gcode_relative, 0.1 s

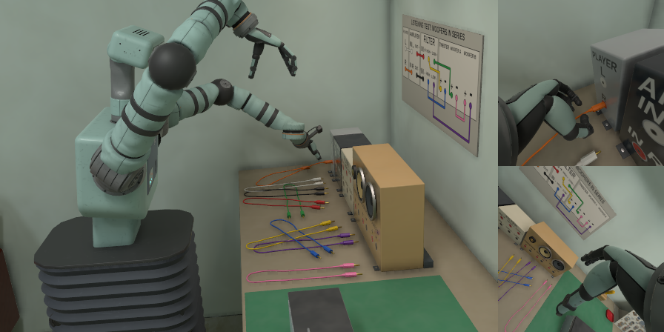R 441 -85 1322, 0 0 -100, 100 0 0, 81, tips 13 -10 103, 18 89 104, 3 90 105. L 629 554 875, 54 2 -84, 3 -100 0, 11, tips 13 -23 90, 14 -55 91, 5 -37 57. Base. Camera 378 -1438 1562, -1 94 -33, 100 -2 -9

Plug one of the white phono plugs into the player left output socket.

T2 G91 G1 X-15.0 Y-10.3 Z-6.3 A0.0 B0.9 C0.8 S11.6
T2 M100 (middle) 0.0 0.5 2.4
